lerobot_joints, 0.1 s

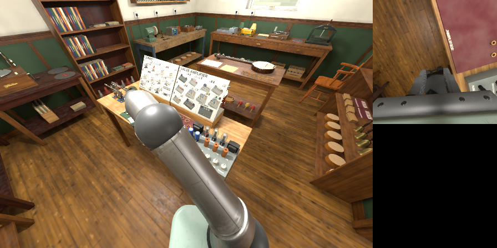R joints -60 40 -23 79 16 64 -9, 462 427 176, 0 -1 -100, 69 -73 1, 36. Torso joints 505. Head 5 46. Camera 13 156 718, 70 6 -72, 8 -100 0
{"j1.pos": -59.9, "j2.pos": 40.0, "j3.pos": -23.1, "j4.pos": 79.3, "j5.pos": 15.9, "j6.pos": 64.1, "j7.pos": -8.6, "grip.pos": 32, "t1.pos": 505.4, "pan.pos": 4.5, "tilt.pos": 45.8}

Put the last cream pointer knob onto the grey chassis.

{"j1.pos": -61.6, "j2.pos": 43.7, "j3.pos": -22.0, "j4.pos": 74.8, "j5.pos": 16.5, "j6.pos": 64.6, "j7.pos": -5.2, "grip.pos": 32, "t1.pos": 505.1, "pan.pos": 4.4, "tilt.pos": 45.8}
